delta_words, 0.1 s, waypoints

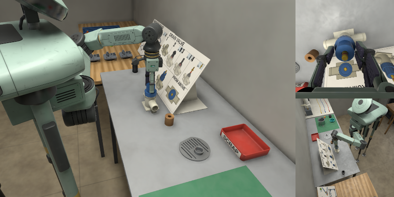R 24 494 829, 0 100 0, -10 0 99, 53. Base. Camera 611, 1 56 83, 100 -2 0

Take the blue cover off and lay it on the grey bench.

R left 1 down 1 tipaway 0 close 24 B500500500
